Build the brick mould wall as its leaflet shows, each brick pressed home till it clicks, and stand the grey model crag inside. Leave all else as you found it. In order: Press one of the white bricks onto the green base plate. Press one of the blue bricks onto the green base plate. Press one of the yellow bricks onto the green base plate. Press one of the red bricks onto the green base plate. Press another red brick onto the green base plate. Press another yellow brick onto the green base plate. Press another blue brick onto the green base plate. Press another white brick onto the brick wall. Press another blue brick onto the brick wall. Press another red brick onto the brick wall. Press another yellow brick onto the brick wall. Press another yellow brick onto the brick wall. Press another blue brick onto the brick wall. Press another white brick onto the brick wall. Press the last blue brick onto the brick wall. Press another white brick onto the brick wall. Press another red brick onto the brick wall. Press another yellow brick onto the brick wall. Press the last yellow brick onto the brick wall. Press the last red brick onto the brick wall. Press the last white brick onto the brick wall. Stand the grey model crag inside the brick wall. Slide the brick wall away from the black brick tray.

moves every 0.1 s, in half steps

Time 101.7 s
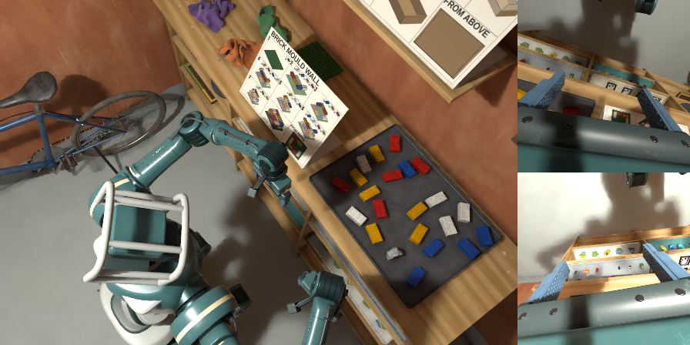C565 R541784285501600499437501578110e513741217 L511774362500600501437499578110e456751403

hold
L486504511e485496517
L463512529e460488543
L438518546e430478566
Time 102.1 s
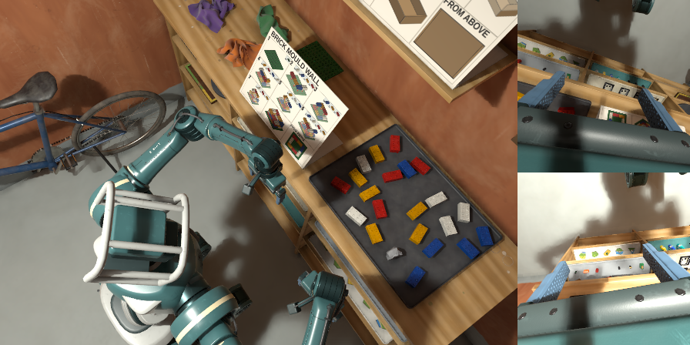C565 R541784285500600499437501578110e513741217 L505776366500600501437499578110e453750407

L422522555e417486573
L414524557500500500500e415508573
L410526559e418522567
L408526559
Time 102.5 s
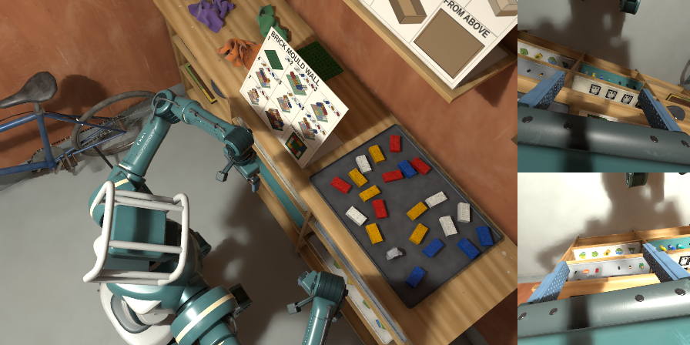C565 R541784285500600499437501578110e513741217 L487781379500600501437499578110e435751422

L408524557
L406524555
L406524553
L404524553
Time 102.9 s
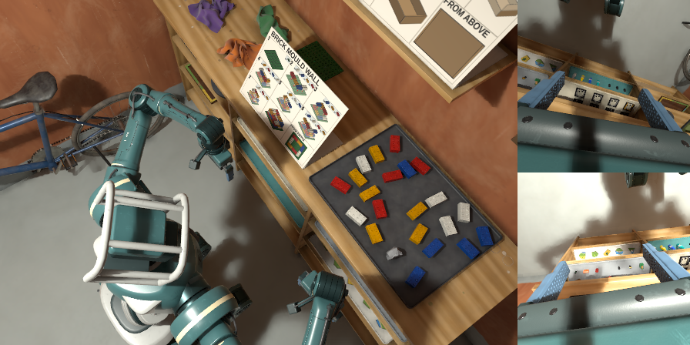C565 R541784285500600499437501578110e513741217 L467787390500600500437500578110e414757432

L404524551
L404524549
L402524547
L400524546
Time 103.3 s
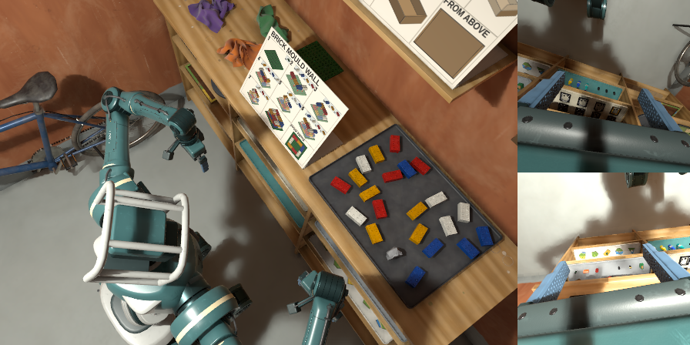C565 R541784285500600499437501578110e513741217 L446792400500600500437500578110e390765436

L402522545
L400522544
L400522542
L398522540
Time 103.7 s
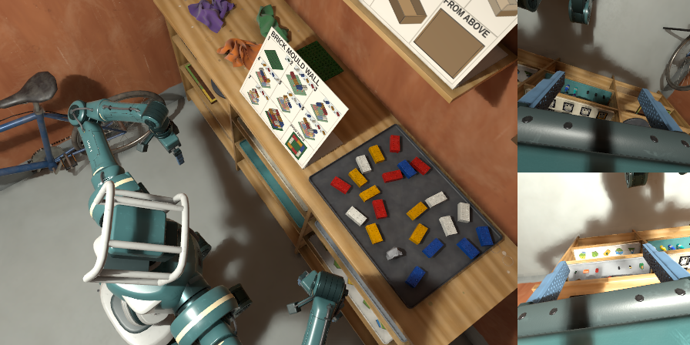C565 R541784285500600499437501578110e513741217 L425797409500600500437500578110e362771428

L397522540
L399522538e389522412
L399522536
L409520533e417506401
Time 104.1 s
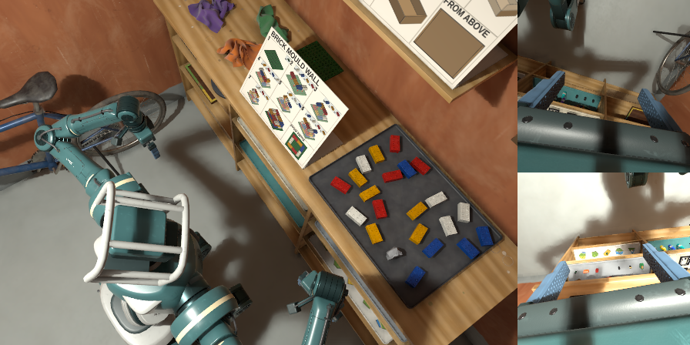C565 R541784285500600499437501578110e513741217 L404802417500600499437501578110e338776409

L423516525e439486412
L451510516e462484441
L480504509e483490473
Le496498496
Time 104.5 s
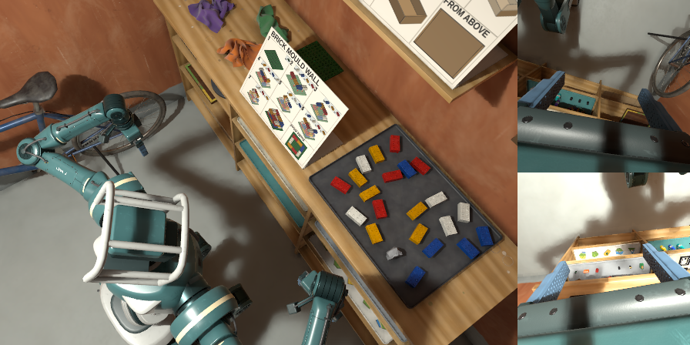C565 R541784285500600499437501578110e513741217 L396803420500600500437500578110e329773396

L500500500
hold
hold
E510499
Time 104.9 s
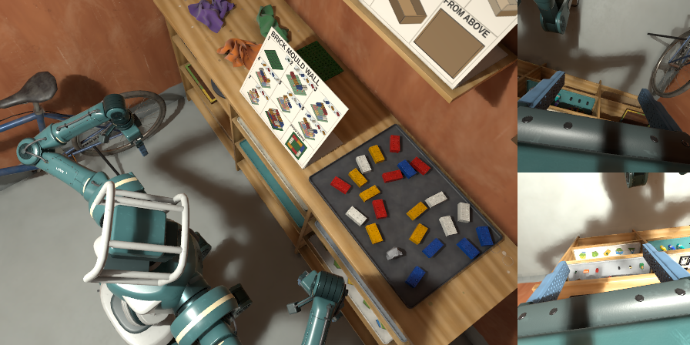C565 R541784285501600499437501578110e513741217 L396803420500600500437500578110e329773396

E535498
E566496
E590494
E596494
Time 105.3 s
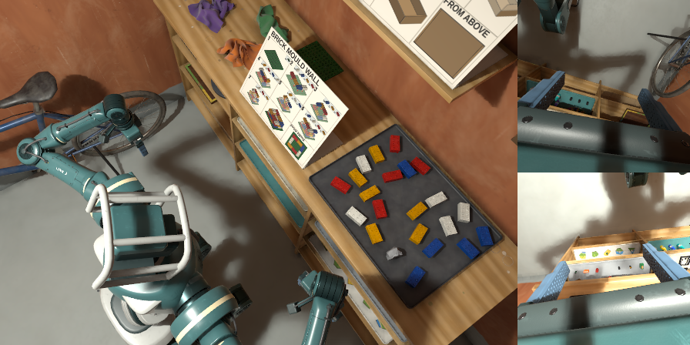C565 R541784285501600499437501578110e513741217 L396803420500600500437500578110e329773396

E579495
hold
hold
hold
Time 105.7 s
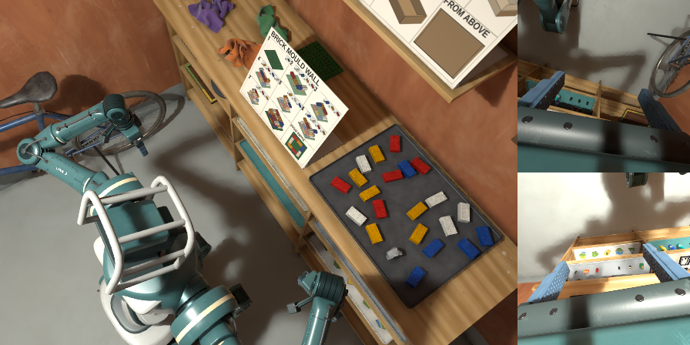C565 R541784285501600499437501578110e513741217 L396803420500600500437500578110e329773396

hold
hold
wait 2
R511498476506494494500
R522496455510490490500e492570454
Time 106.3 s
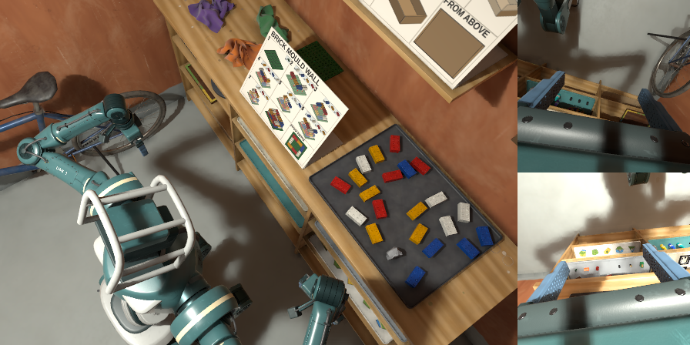C565 R543784282503600502435500576110e513744215 L396803420500600499437500578110e329773396

R525496445513488489500e481570452 L501498498
R525496450511488488500e467546458
R525496450511486485500e444514461
R528494440513486485500e425500459
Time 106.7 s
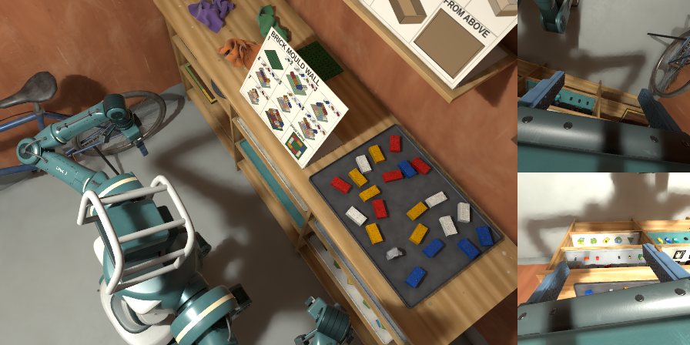C565 R548783271511599512428500569110e506754206 L396803420500600499437500578110e329773396

R533492427516484484500e416506458
R536492422519482483500
R536492422519482483500
R533492422519482483500
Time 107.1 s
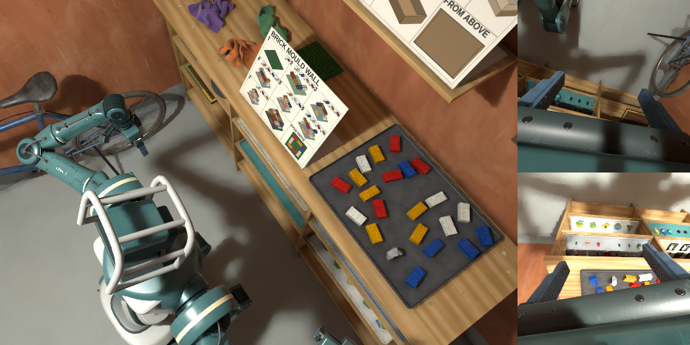C565 R556781255519594528419499559110e490756198 L396803420500600499437500578110e329773396

R531492426519484483500
R526492439515486486500
R521494456510490490500
R511498476505494496500
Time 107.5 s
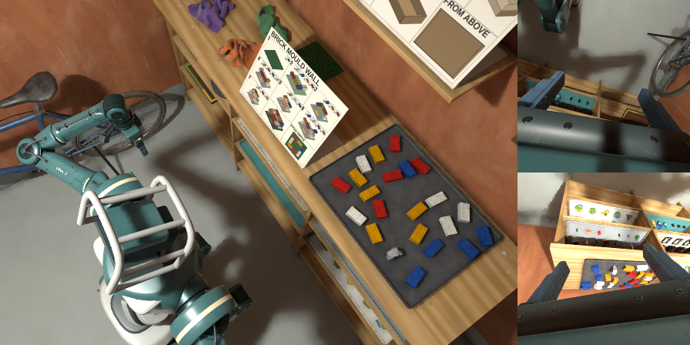C565 R561780243524588540414500551110e483761195 L396803420500600500437500578110e329773396

hold
hold
hold
B501500502
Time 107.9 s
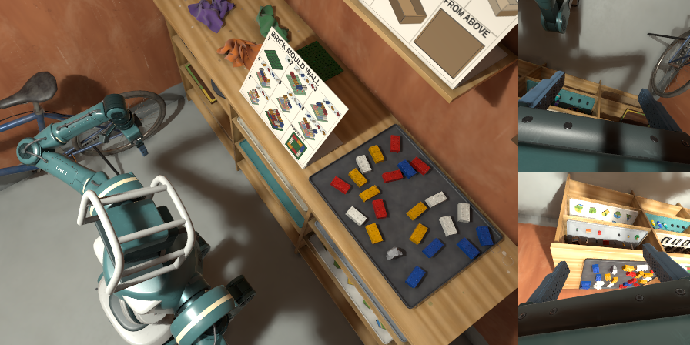C565 R561780243524588540414500551110e483762195 L396803420500600500437500578110e329773396

B505499509
B510497519
R502500501 B516496530
B522495541
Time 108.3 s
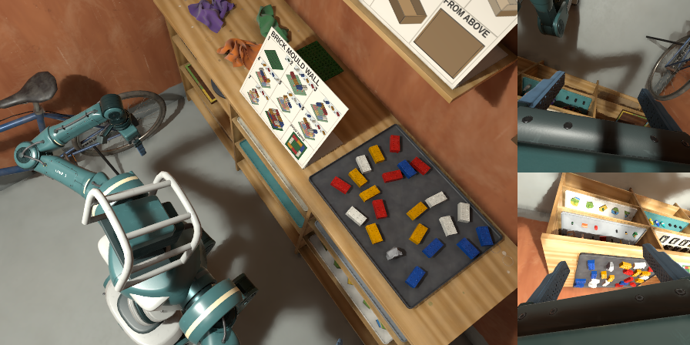C565 R569780254521588542411500545110e493762200 L393803420500600500432500574110e328773393

B527494550
B532493558
B536492566
B539491572
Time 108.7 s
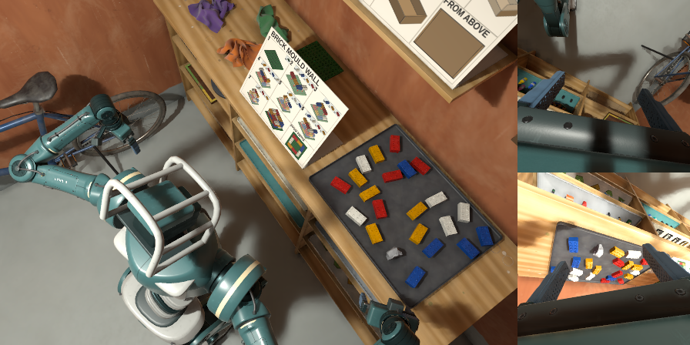C565 R589780288513588545404500528110e521762220 L386803419500600500420500560110e327773382

B541491577
B543492580
B543492580
B543492581
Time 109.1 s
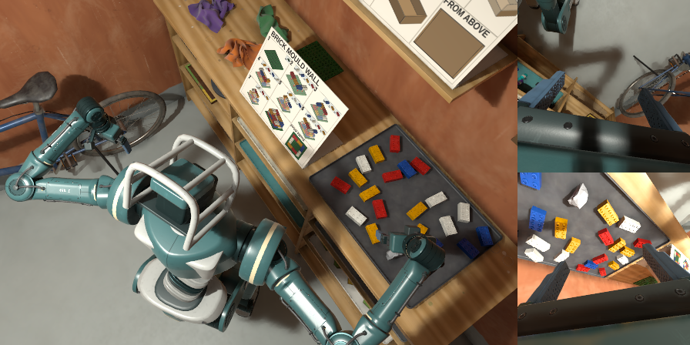C565 R604780337502588547400500505110e554762254 L376803417500600500408500540110e328773367

B543491580
B541491576
B538492572
B535493566
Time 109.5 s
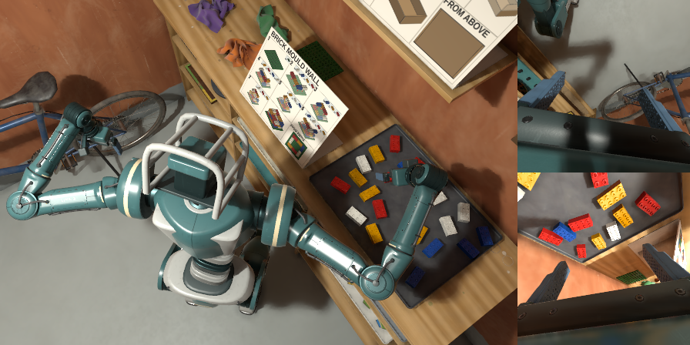C565 R609780385492589546402500483110e579762294 L368803412500600500402500519110e332773352

B532493559
B527494550
B522495541
B516496531
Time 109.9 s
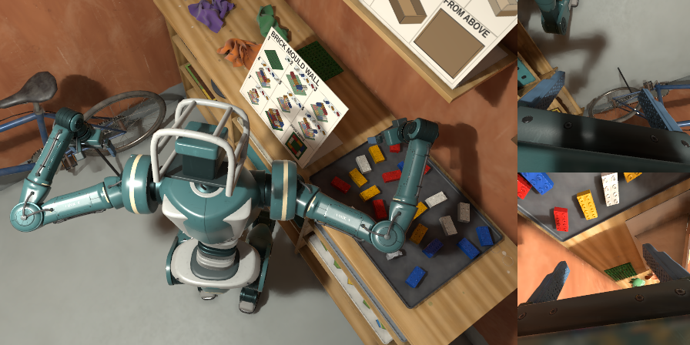C565 R605780416486589544405500469110e589762324 L364803409500600500400500505110e337773344

B510497520
B505499509
hold
hold
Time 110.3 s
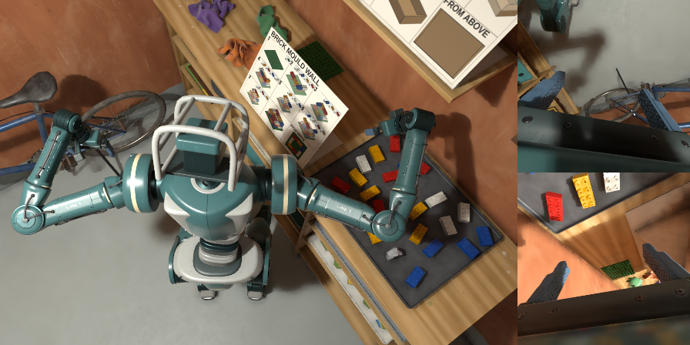C565 R604780421485589544406500467110e591762331 L363803408500600500400500502110e338773342

hold
hold
hold
R492532491487502496460
R486564480476502492460
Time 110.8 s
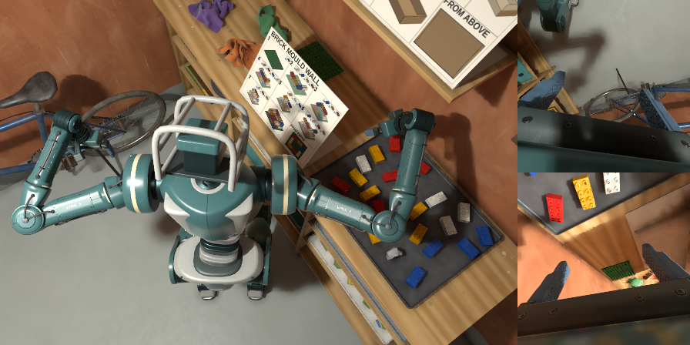C565 R604782420486590541406500467104e591761331 L363803408500600500400500502110e338773342

R484568478474502492460
R487558482479502494460
R487552484479502494460
R487554482479502494463
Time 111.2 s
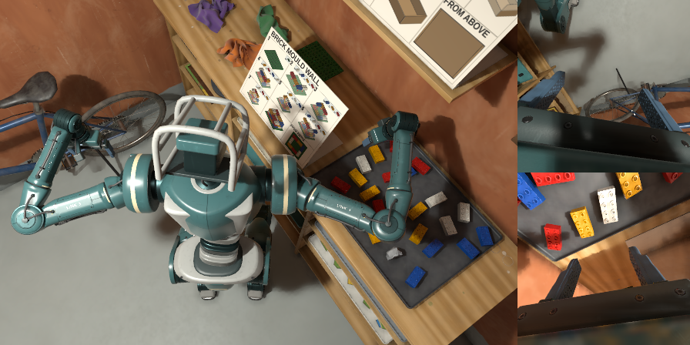C565 R601794417491596527405500469072e590758330 L363803408500600500400500502110e338773342

R484568478474502492500
R483580475470502491500
R486574478470502491500
R491556485476502492500
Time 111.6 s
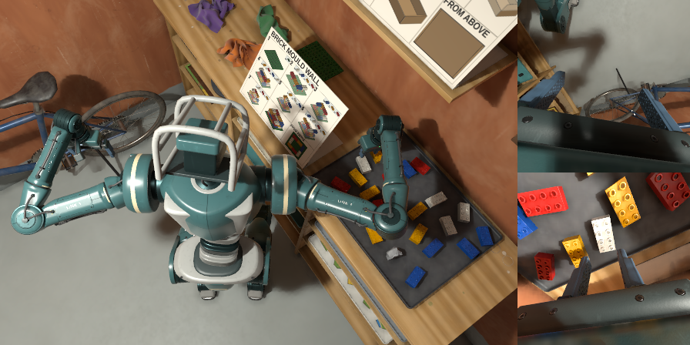C565 R598810412498600506404500470040e591755334 L363803408500600500400500502110e338773342

R495532493
hold
R500500500500500500500
hold
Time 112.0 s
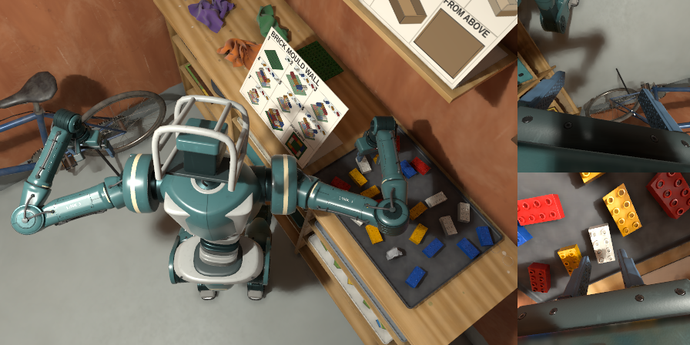C565 R597814411500600500404500471040e592755335 L363803408500600500400500502110e338773342

R500502500
R503516493
R504532487500502500500
R502540489
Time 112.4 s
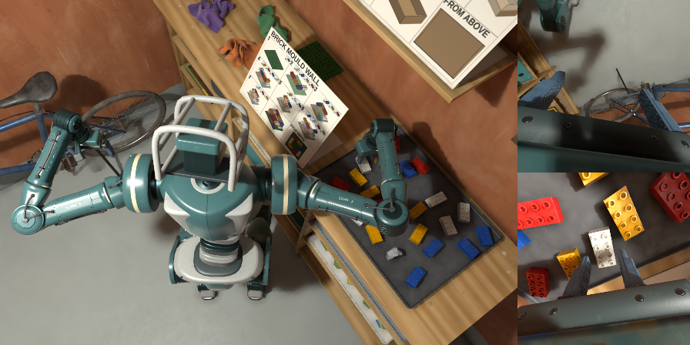C565 R598818409500600500404500471040e591755335 L363803408500600500400500502110e338773342

R499540496
R500530500
R500516500
R500506500
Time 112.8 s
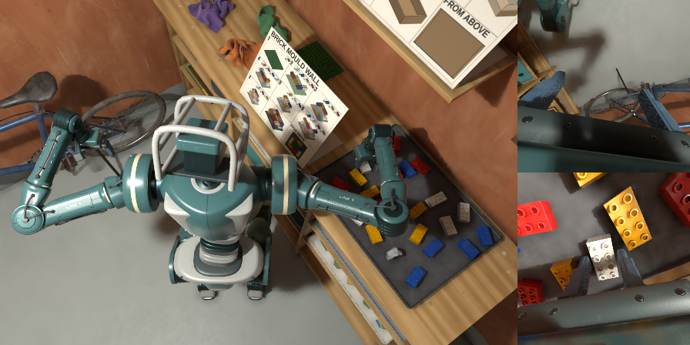C565 R598824409500600500404500472040e592755335 L363803408500600500400500502110e338773342

hold
hold
R500500500500500500482
hold
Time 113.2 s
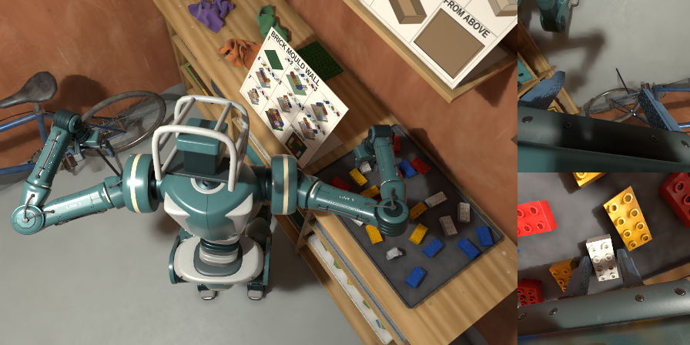C565 R598825409500600500404500472035e592755335 L363803408500600500400500502110e338773342

hold
hold
hold
hold
R502470502
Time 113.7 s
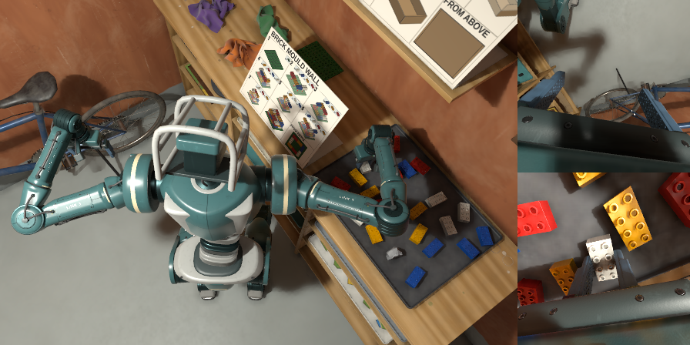C565 R598825409500600500404500472030e592755335 L363803408500600500400500502110e338773342

R503444508500504500500
R511446529500524500500e512506522
R521468549498546500500e526516546
R527486562498558500500
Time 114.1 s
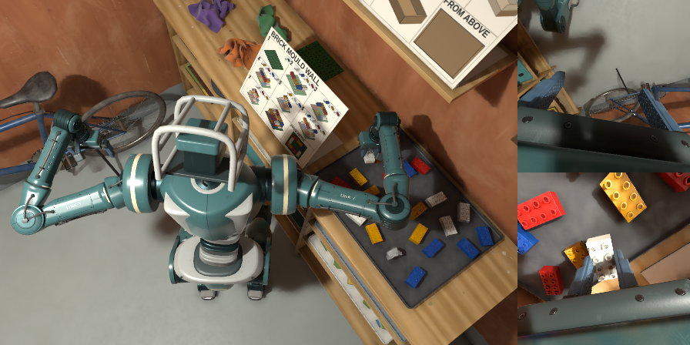C565 R601814416500600500400500494030e594756340 L363803408500600500400500502110e338773342

R528498566500560500500
R528502566500560500500
R528502566500560500500
R528502566500560500500
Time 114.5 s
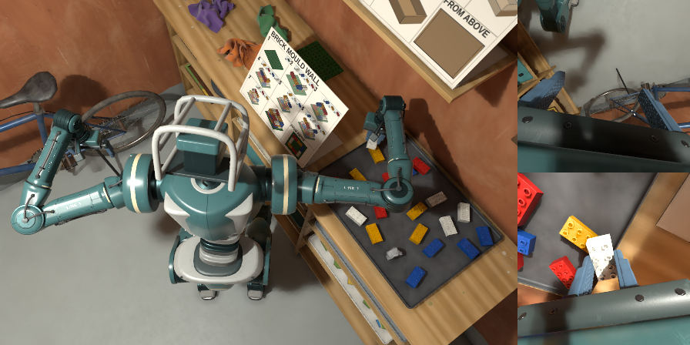C565 R607814430499600499407500538030e600762354 L363803408500600500400500502110e338773342

R528504566502558498500
R530504566502560498500
R530502566500560498500
R528504566500560500500
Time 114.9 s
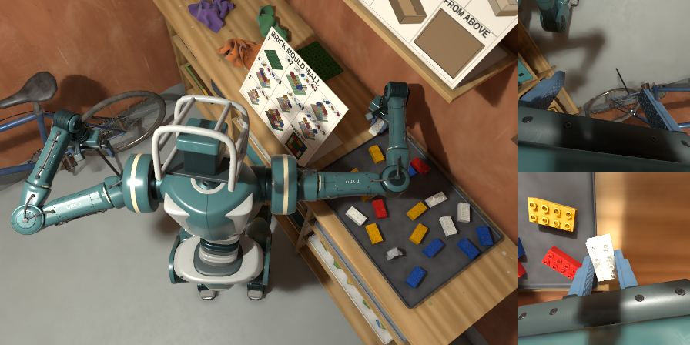C565 R612815442500600499429500570030e602772369 L363803408500600500400500502110e338773342

R528508566500556500500
R524514557502542498500
R518520544502528498500
R510514525502514498500
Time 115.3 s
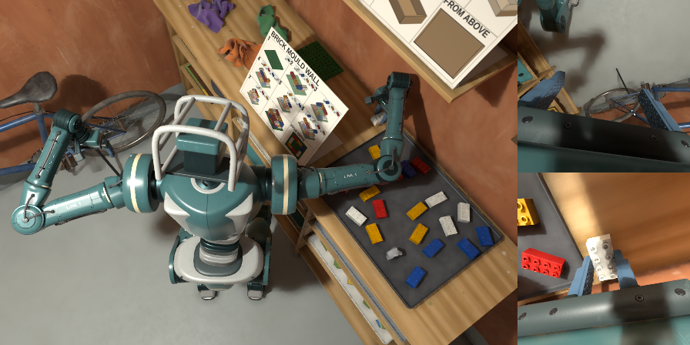C565 R617818455499600500456500590030e601782383 L363803408500600500400500502110e338773342

hold
hold
hold
hold
L500498500
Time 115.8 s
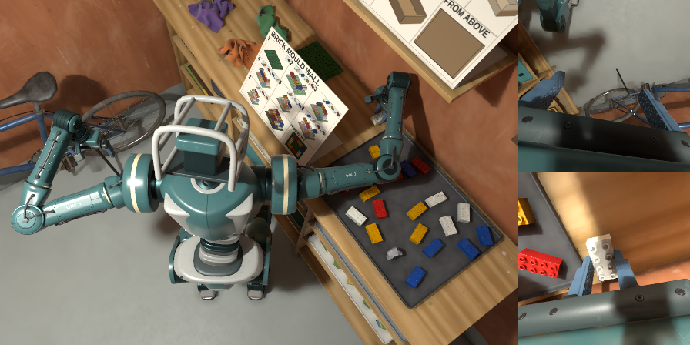C565 R617819455500600500456500590030e601783384 L363803408500600500400500502110e338773342

Re502488498 L500494500
R500502500 L500490500
Re501486496 L500486500e500486500
Re499484496 L500482500e502482500
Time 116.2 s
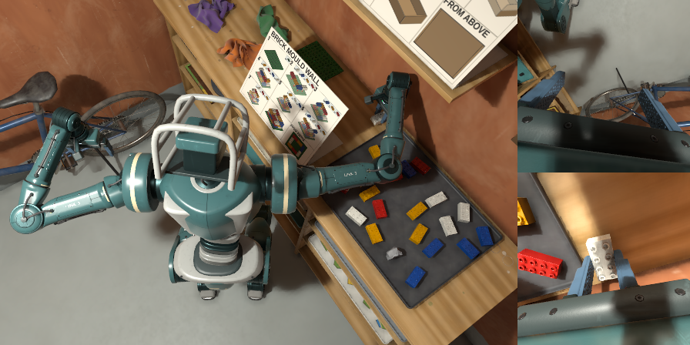C565 R617819455500600500456500590030e601781384 L363801408500600500400500502110e338772342

Re501478496 L500478500e500476498
Re501476496 L500476500e500472498
Re501472496 L500472500e500470500
Re501470496 L500470500e500468500
